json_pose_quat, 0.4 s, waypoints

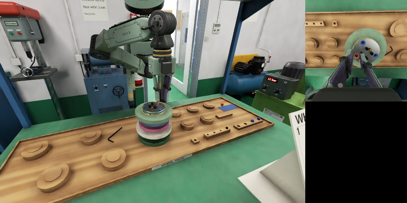R 690 42 192, 0 0 -100, 28 -96 0, 19. Base. Camera 1175 -23 418, -89 6 -45, 7 100 -1
{"arm": {"position": [0.690, 0.042, 0.192], "rotation": [0.000, -0.990, -0.143, 0.002], "gripper": 0.019}, "base": [0.000, 0.000, 0.000]}

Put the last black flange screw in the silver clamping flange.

{"arm": {"position": [0.698, 0.180, 0.141], "rotation": [0.001, -0.990, -0.142, 0.000], "gripper": 0.022}}
